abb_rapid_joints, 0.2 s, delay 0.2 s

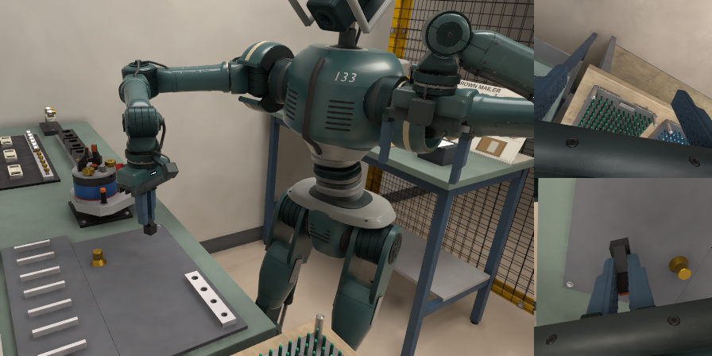R joints 84 44 -92 103 -95 86 -45, 454 -186 95, -1 0 -100, 97 24 -1, 11. L joints 132 80 -95 136 -57 109 -118, 253 291 302, 0 0 -100, 0 100 0, 110. Torso joints 465. Base. Camera 934 519 536, -72 -58 -38, -64 76 6
T_ROB_R: MoveAbsJ [84.4,44.3,-91.7,103.1,-95.0,85.8,-44.6], vmax, fine, tool0;
T_ROB_R: g_MoveTo 11.2;
T_ROB_L: MoveAbsJ [132.2,79.7,-94.6,136.3,-56.9,109.0,-117.9], vmax, fine, tool0;
T_ROB_L: g_MoveTo 110.0;
Set_torso [465.4];
Set_base [0.0,0.0,0.0];

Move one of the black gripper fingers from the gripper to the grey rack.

T_ROB_R: MoveAbsJ [79.5,34.2,-93.8,96.6,-99.7,81.6,-40.2], vmax, fine, tool0;
T_ROB_R: g_MoveTo 0.4;
T_ROB_L: MoveAbsJ [132.2,79.7,-94.6,136.4,-56.9,109.0,-117.8], vmax, fine, tool0;
Set_base [0.0,0.1,0.0];
